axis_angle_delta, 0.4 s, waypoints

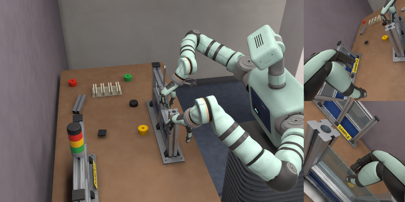R 504 -152 224, -6 4 -100, 99 9 -5, 0, tips 13 32 105, 19 45 105, 3 44 103. L 544 200 358, -3 -9 -100, -69 72 -4, 63, tips 5 -4 104, 18 -84 106, 3 -75 106. Base. Camera 798 1071 1142, -14 -80 -58, -98 18 0

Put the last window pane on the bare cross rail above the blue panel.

right position: 0.0 0.0 0.0; gripper: 1.4; thumb: -0.3 -0.9 -0.1; index: -0.1 0.7 0.0; middle: 0.0 0.9 0.1
left position: 0.0 0.0 0.0; thumb: 0.0 0.0 0.0; index: 0.1 -0.1 0.0; middle: 0.0 0.0 0.0
base: 0.0 0.0 0.0
